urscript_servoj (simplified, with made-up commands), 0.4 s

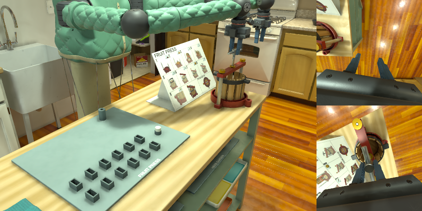R joints 92 10 -85 74 -90 96 -19, 871 134 263, 0 0 -100, 99 -11 0, 25. L joints 93 54 -87 85 91 -96 -157, 875 445 263, 0 0 -100, 14 99 0, 50. Torso joints 698. Base. Camera 1396 -1097 615, -57 69 -45, 77 63 0
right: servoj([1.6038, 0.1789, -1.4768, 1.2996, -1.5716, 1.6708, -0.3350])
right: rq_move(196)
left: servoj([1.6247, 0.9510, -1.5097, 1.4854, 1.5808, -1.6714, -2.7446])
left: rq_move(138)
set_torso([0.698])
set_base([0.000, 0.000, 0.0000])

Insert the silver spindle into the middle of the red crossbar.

right: servoj([1.5946, 0.1812, -1.4823, 1.3034, -1.5782, 1.6616, -0.3342])
right: rq_move(255)
set_base([0.000, 0.000, -0.0001])
